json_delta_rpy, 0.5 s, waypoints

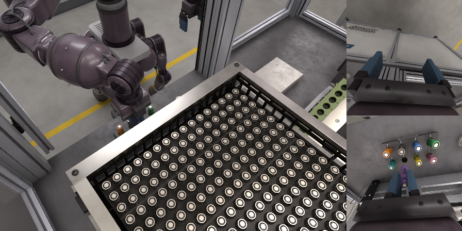R 774 -358 132, 0 1 -100, 0 100 1, 17. L 517 120 109, 0 0 -100, 0 100 0, 94. Camera 1160 -542 744, -43 37 -82, 64 77 2

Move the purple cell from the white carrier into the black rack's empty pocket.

{"right": {"position": {"x": -1.8, "y": 0.9, "z": -30.8}, "grip": 0.00}, "left": {"position": {"x": -0.1, "y": 0.1, "z": 0.0}}}
